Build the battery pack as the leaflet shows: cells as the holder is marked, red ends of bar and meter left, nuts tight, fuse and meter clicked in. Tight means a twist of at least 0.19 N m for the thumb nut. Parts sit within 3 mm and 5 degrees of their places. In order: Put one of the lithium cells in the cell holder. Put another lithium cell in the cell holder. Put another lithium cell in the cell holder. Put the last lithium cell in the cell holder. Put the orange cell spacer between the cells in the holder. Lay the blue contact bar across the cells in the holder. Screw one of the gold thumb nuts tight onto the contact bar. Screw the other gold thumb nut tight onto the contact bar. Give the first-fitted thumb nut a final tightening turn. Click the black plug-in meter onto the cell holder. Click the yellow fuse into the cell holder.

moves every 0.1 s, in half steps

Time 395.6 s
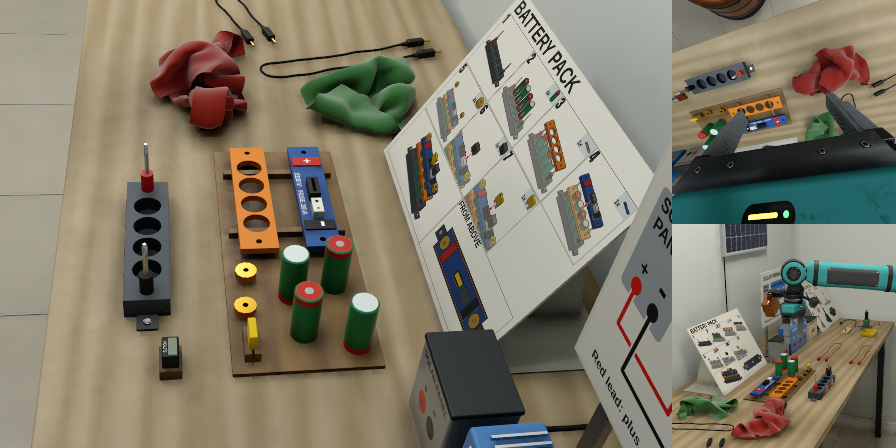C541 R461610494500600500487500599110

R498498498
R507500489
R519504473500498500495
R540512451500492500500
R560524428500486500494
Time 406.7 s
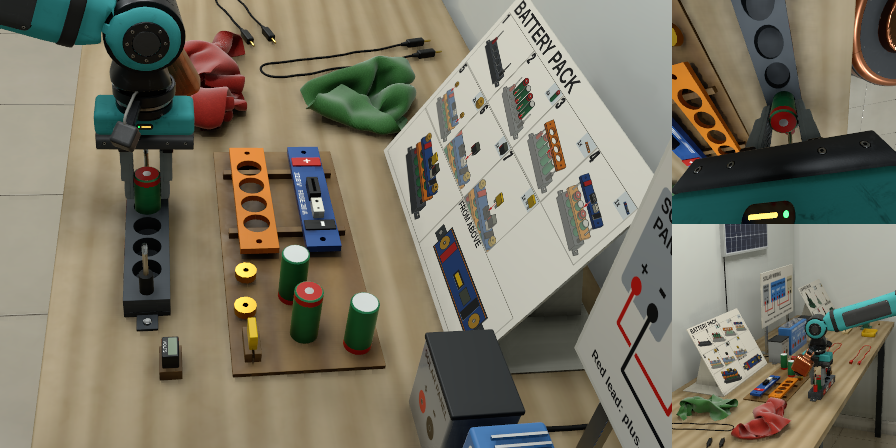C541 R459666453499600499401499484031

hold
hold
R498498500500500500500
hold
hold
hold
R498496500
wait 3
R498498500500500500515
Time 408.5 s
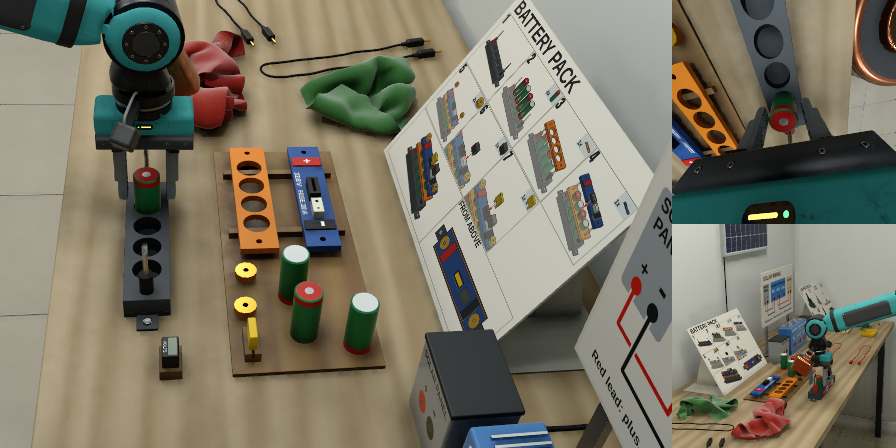C541 R459666453499600499401499484046

R502480500502500500500
R506458497
R517426492
R532398482
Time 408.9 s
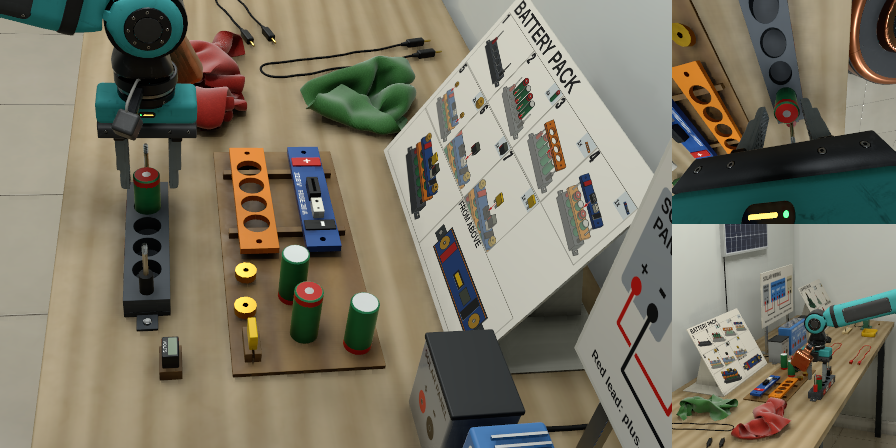C541 R460662453499600500401499484046

R554388467
R577390452
R597408436
R609428424
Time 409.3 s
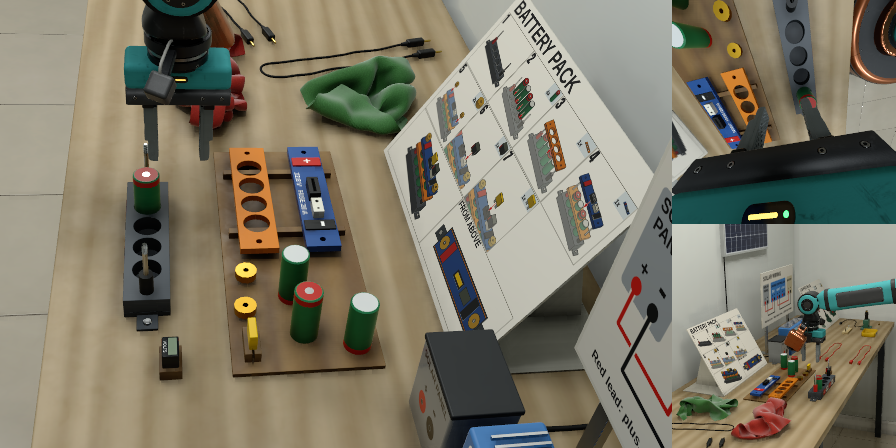C541 R470646447499600500401499484046

R619454419
R623474418500500498504
R625498418
R623520420500500498497
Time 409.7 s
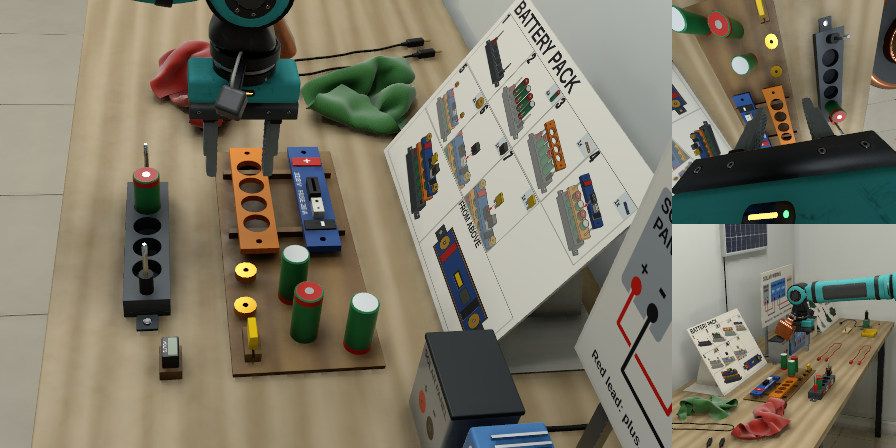C541 R488640435500600500401500484050

R614550425
R599570435
R569576453
R541568471
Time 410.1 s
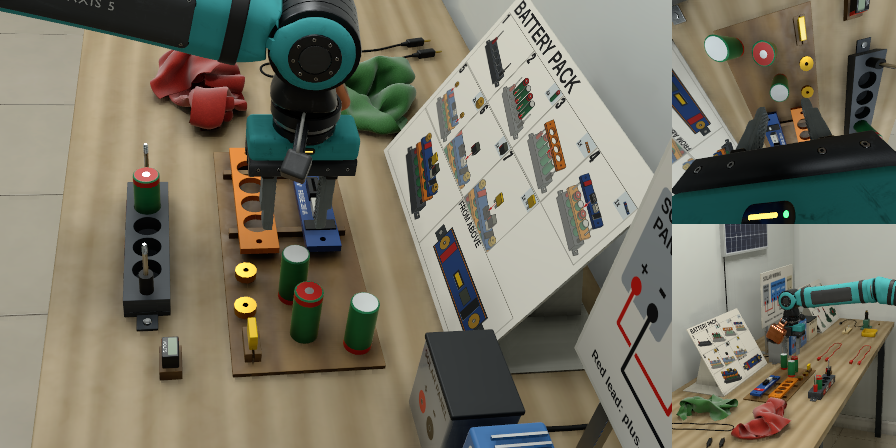C541 R505650424499600501401500484047

R518546486
hold
hold
hold
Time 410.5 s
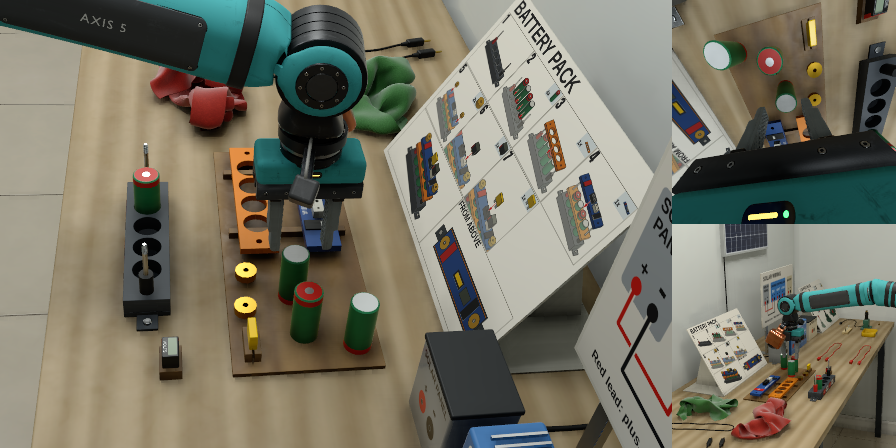C541 R507655423500600500401500484047

hold
R498498500
R498500500
R496512500
R494526499
R494542499
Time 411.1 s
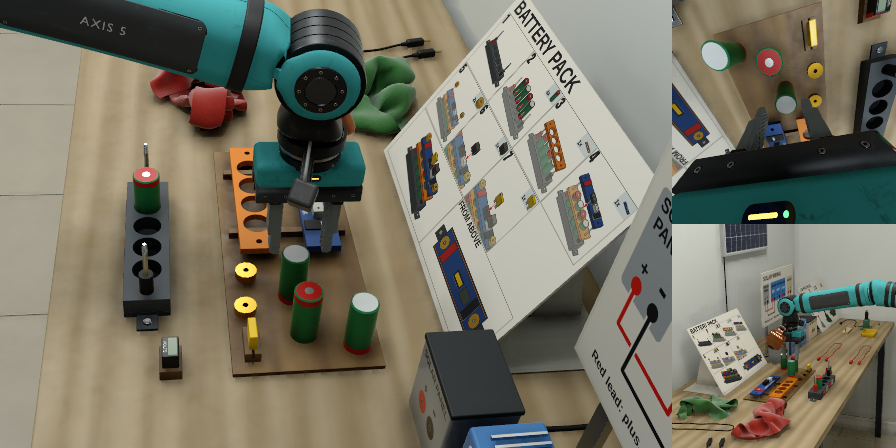C541 R507657423500600500401500484047

R494550499
R496552500
R496546500
R496532502
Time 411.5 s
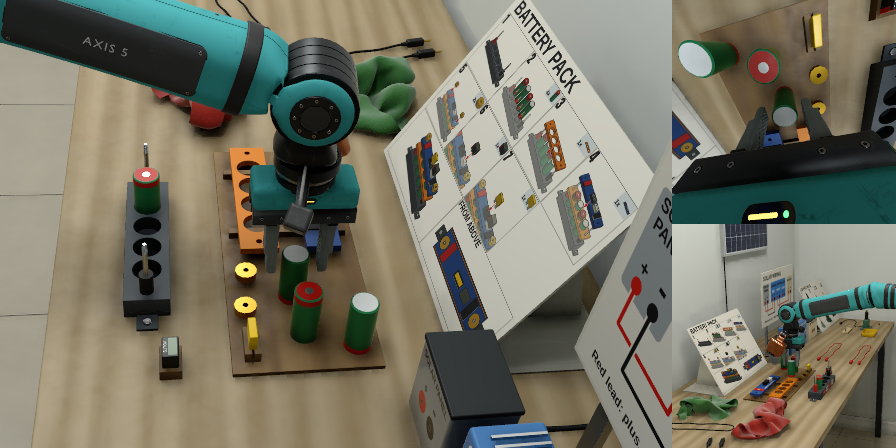C541 R506664423500600500401500484047

hold
R498506500
hold
R498500500500500500460
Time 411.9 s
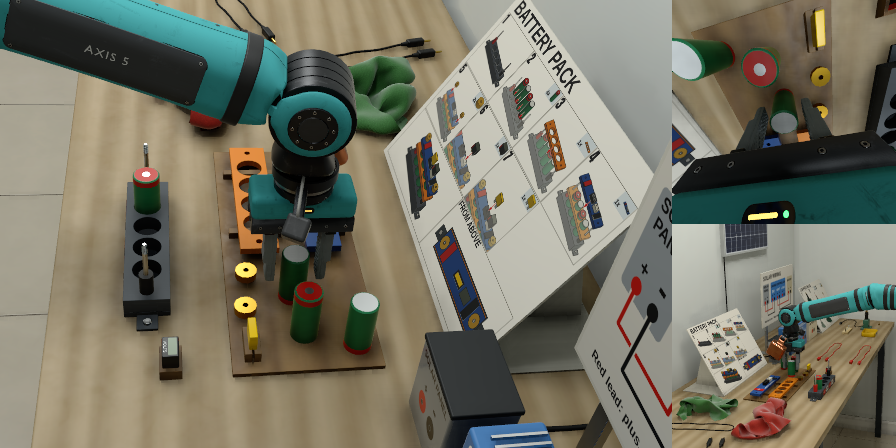C541 R506667423500600500401500484047

R498498500500500500460
R498498500500500500461
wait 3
R496480500
R490462503
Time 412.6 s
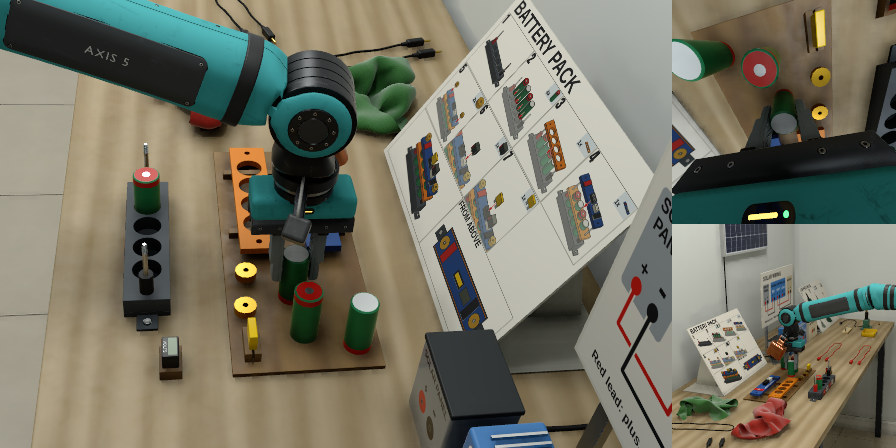C541 R506667423500600500401500484031

R467442514
R439434526
R410436537
R391444546
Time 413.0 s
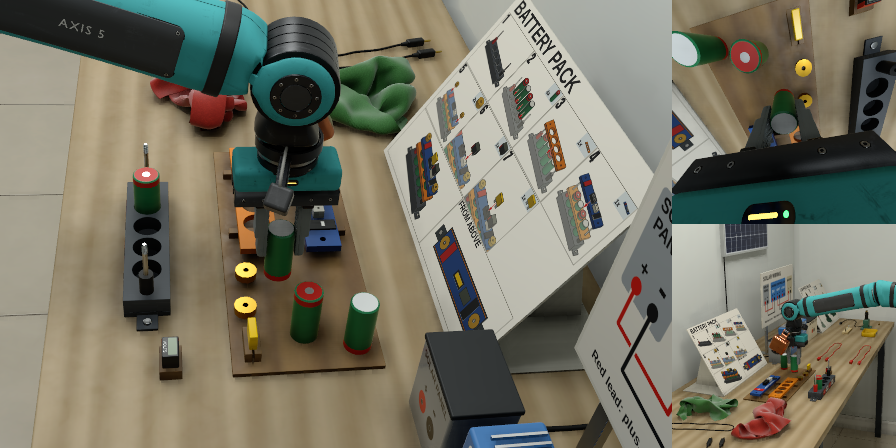C541 R500659426500600500401500484031

R377458550
R372472554
R368486555
R368498559
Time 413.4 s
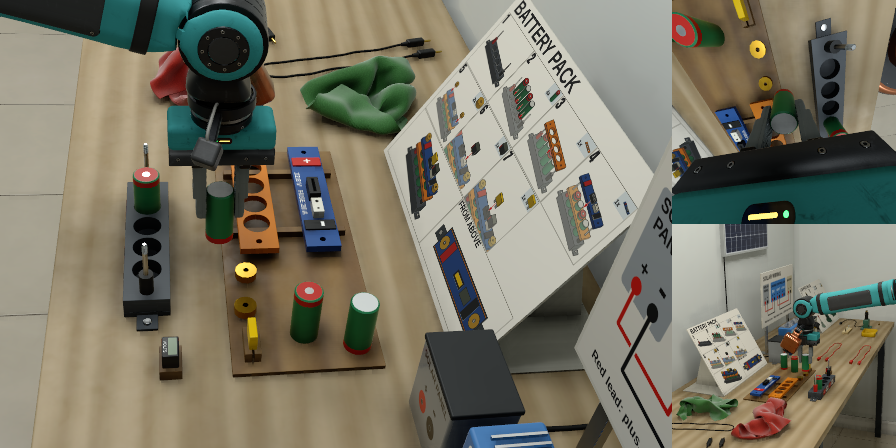C541 R481654434500600500401500484031

R376512554
R389524548
R416534535
R444538521
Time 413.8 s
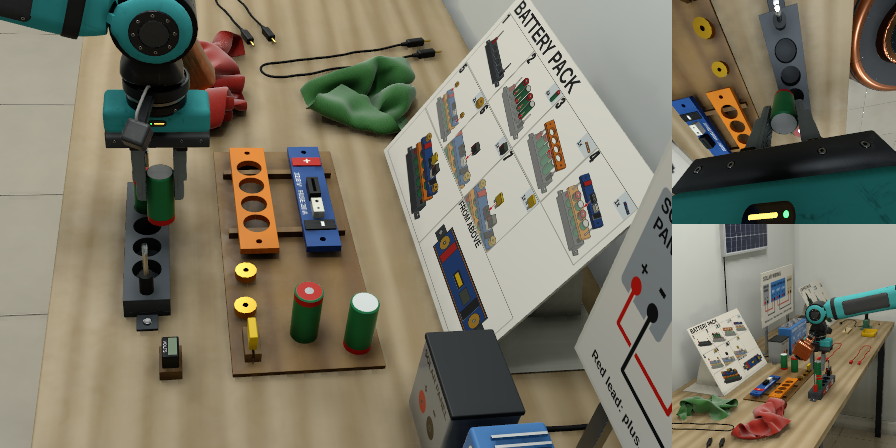C541 R464657441500600500401500484031

R469530512
hold
hold
hold
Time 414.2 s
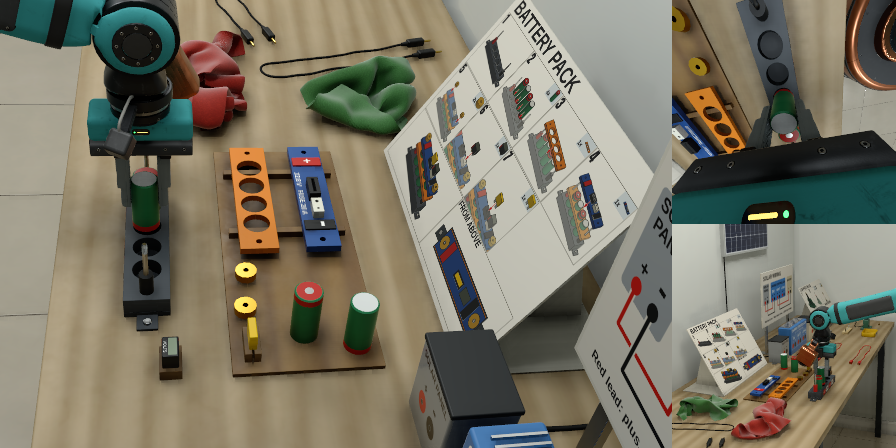C541 R460661443500600500401500484031

hold
R498498498
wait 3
R498498498
hold
hold
R500498500
R500500502502500500500
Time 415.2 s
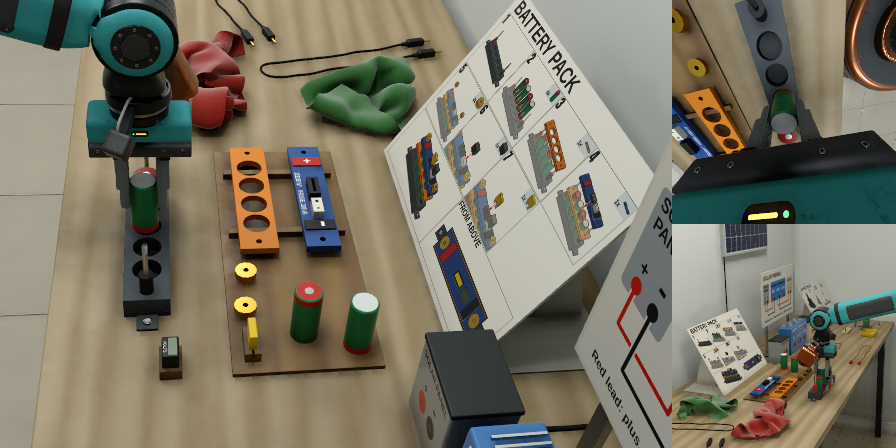C541 R460661442500600500401500484031

R502504504
R500506502
R500508500502500500500
R500510500
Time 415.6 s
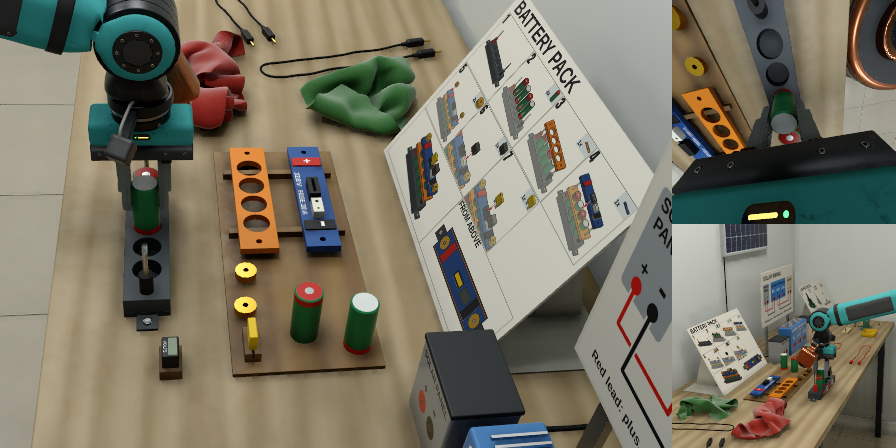C541 R460662443500600501401500484031

R500510500
R500512500
R498510500
R498510500
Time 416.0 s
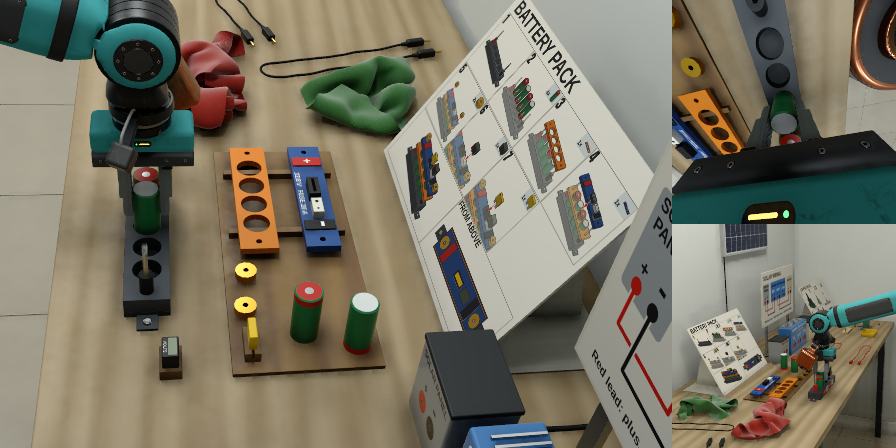C541 R461664443500600502401500484031

R498510500
R498512502
R498510502
hold
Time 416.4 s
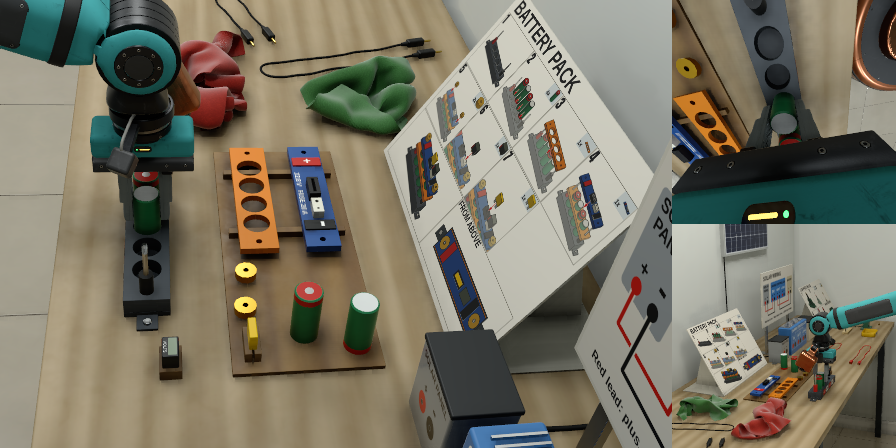C541 R461666443500600501401500484031

R498502500
hold
hold
R498502500502500500515
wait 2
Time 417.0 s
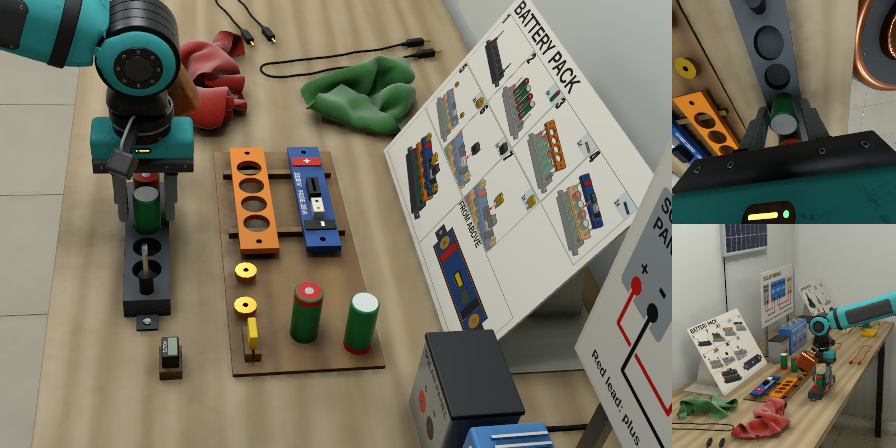C541 R461667443500600502401500484046

R498498500
hold
hold
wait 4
R500478502
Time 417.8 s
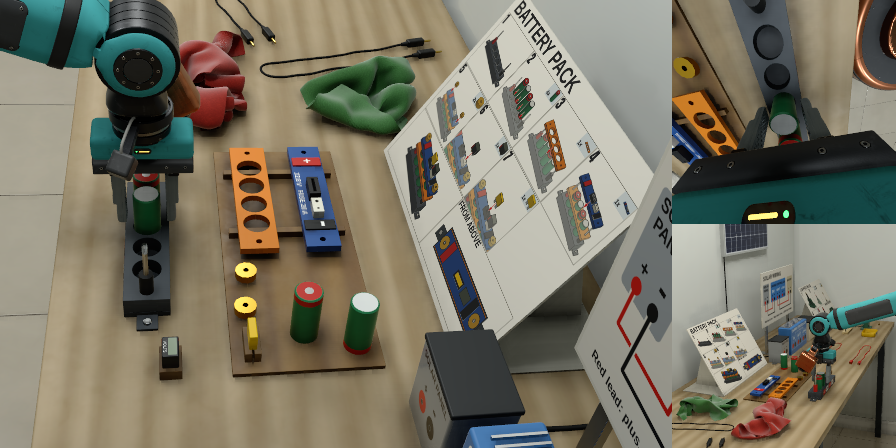C541 R461667443500600502401500484046

R502454500
R513422490
R529400476500498500500
R557394457498494500500
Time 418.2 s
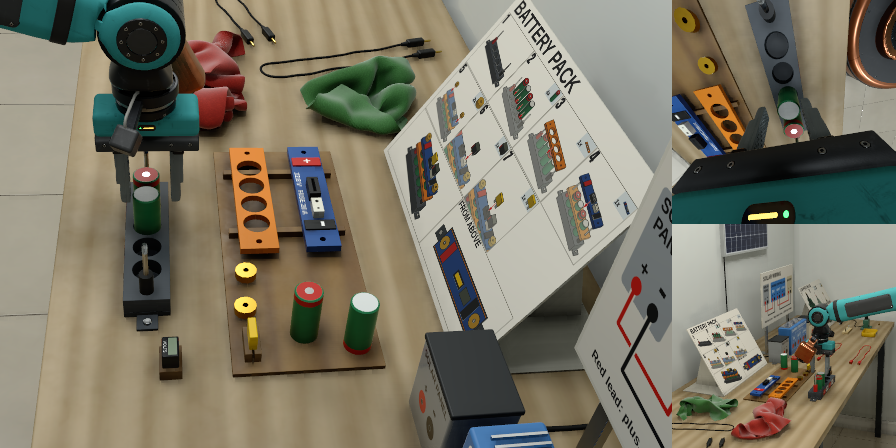C541 R463656442500600502401501483046

R583404439498492500500
R602428425498490500500
R614450415498488500500
R620470411498488500500
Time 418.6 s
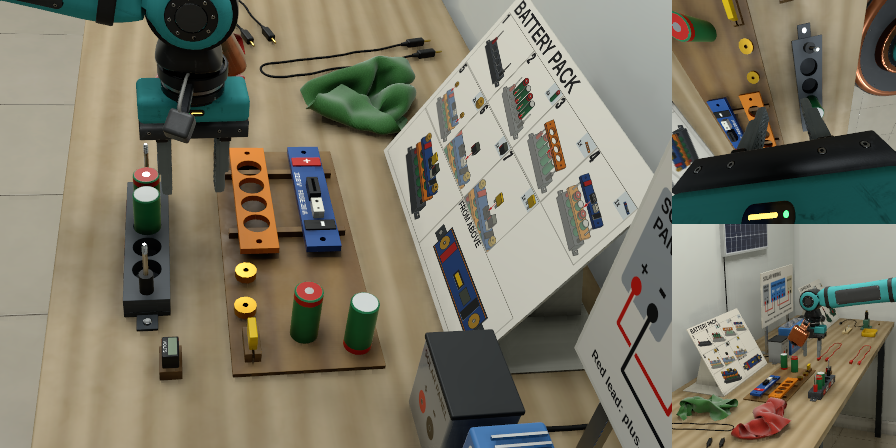C541 R476646433500600502402500479046

R624484412498488500505
R624502414500488500500
R623518416500488500500
R617538421498488498497
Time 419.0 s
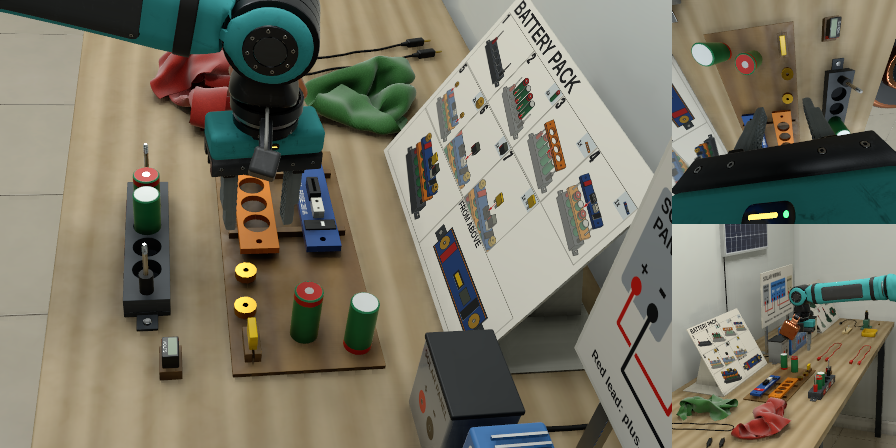C541 R495645420499600502404500473051

R608550428498488498500
R582556445
R554552463
R528536480
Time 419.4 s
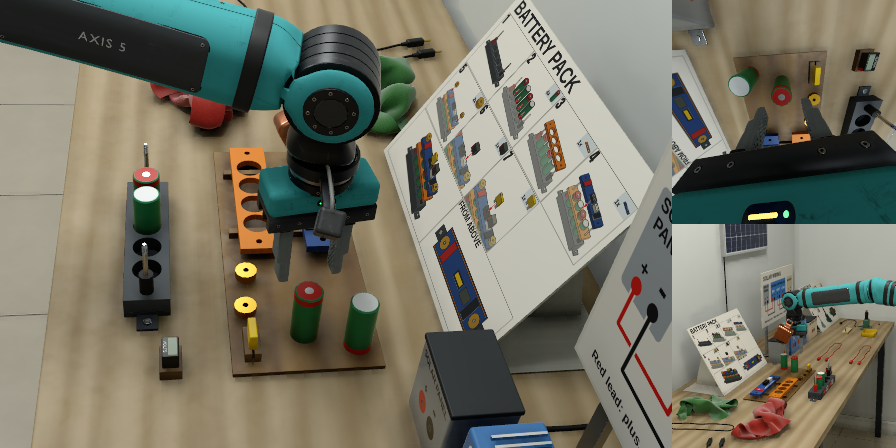C541 R509653410499600501405500468048

R511520493
hold
hold
hold
R498498500
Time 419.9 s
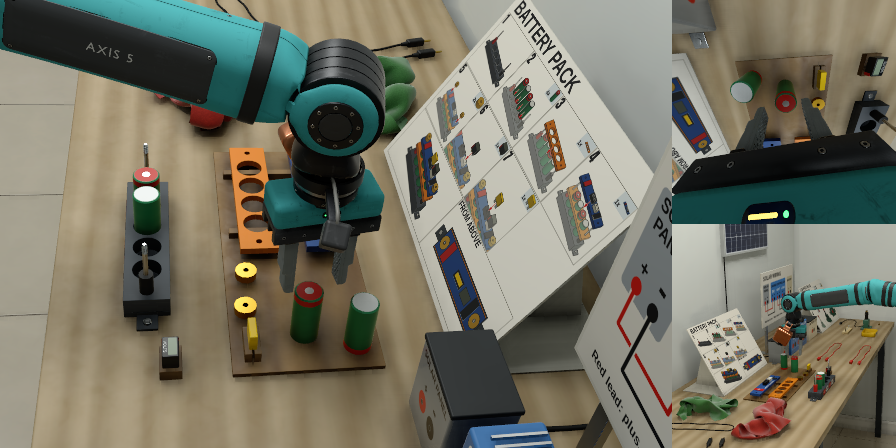C541 R511656409500600501405500468048

R498500500500498500500
R496510499
R494522497
R493538495498498498500
R493548495
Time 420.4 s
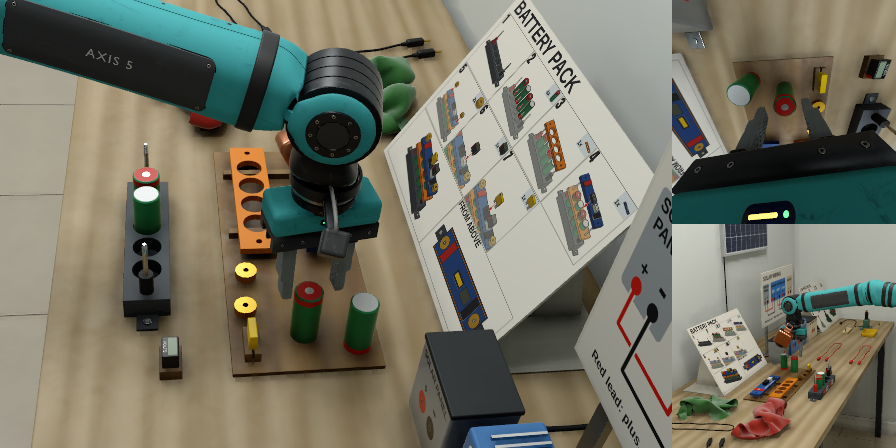C541 R510659409500600501406500467048

R496550497
R496544499500500500500
R496530499
hold
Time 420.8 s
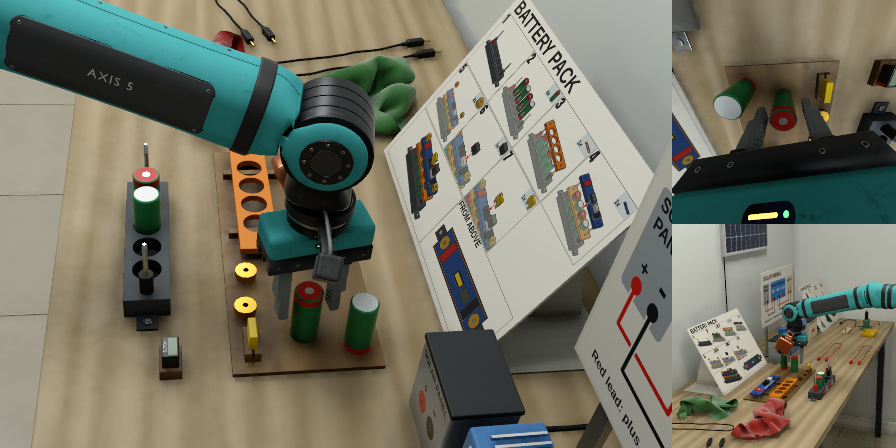C541 R510665408500600500406500466048

hold
hold
R498498502500500500460
R498498502500500500460
